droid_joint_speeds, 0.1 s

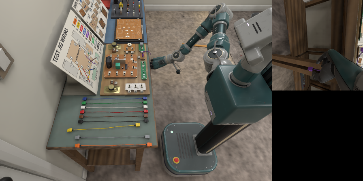R joints 64 113 -120 127 -37 -31 67, 294 -475 653, 31 -60 -74, 89 46 0, 17, tips 15 24 125, 15 69 125, 6 43 75, -10 40 66, -21 39 59. Torso joints 509. Base. Camera 455 369 1550, -3 -57 -82, -100 3 1

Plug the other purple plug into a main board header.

[0.02, -0.11, -0.04, -0.12, 0.02, -0.04, 0.02, 0.83, 0.000, 0.000, 0.000, 0.000, 0.000, 0.000, 0.000, 0.000, 0.000, 0.000, 0.000, 0.000, 0.000, 0.000, 0.000, 0.000, 0.000, 0.000, 0.00]
